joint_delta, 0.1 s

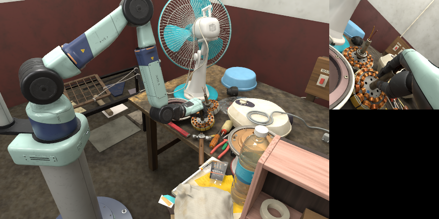R joints -34 63 -19 111 -16 -72 16, 554 251 77, 51 34 -79, 61 51 61, 3, tips 15 37 124, 21 56 127, 4 54 127, -13 47 122, -27 49 110. Camera 455 -632 703, -6 82 -57, 100 7 -1

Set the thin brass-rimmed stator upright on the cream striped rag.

R532527503488463416517497t504531486i498478491m501489494r500500500l500500500
